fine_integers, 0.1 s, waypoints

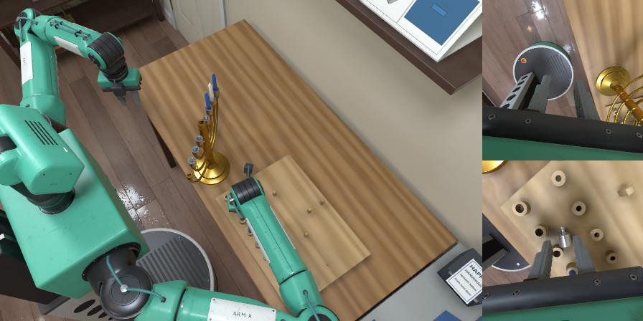R 451 -146 73, 8 16 -98, 87 -49 -1, 30. L 326 289 282, 0 0 -100, 83 -56 0, 34. Base. Camera 226 -487 1146, 26 40 -88, 81 -58 -3
45116,-14620,7326,-26267,-15265,-2294,2989,32582,28921,28162,-27711,-14800,11,3365,0,0,0

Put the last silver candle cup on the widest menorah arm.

45118,-14619,6324,-26264,-15265,-2293,2989,32588,28986,28182,-27661,-14792,-22,3365,-43,36,6
